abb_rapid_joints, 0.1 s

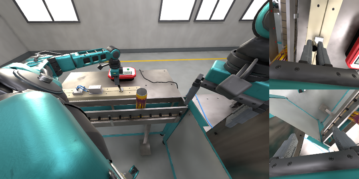R joints 146 4 -128 107 145 -58 66, 347 1 1075, 0 0 -100, 0 100 0, 94. L joints 30 74 -35 91 75 -88 -34, 400 483 877, -2 2 -100, 71 71 0, 16. Torso joints 215. Camera 101 56 1293, 54 48 -69, 66 -75 0
T_ROB_R: MoveAbsJ [145.7,3.8,-127.9,107.4,145.4,-57.6,66.1], vmax, fine, tool0;
T_ROB_R: g_MoveTo 94.0;
T_ROB_L: MoveAbsJ [30.3,73.8,-35.2,91.5,75.2,-87.9,-34.2], vmax, fine, tool0;
T_ROB_L: g_MoveTo 15.8;
Set_torso [215.1];

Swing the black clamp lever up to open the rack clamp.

T_ROB_R: MoveAbsJ [145.6,3.9,-128.0,107.4,145.3,-57.5,66.0], vmax, fine, tool0;
T_ROB_L: MoveAbsJ [32.4,71.1,-35.2,91.2,74.1,-89.0,-33.3], vmax, fine, tool0;
T_ROB_L: g_MoveTo 0.0;
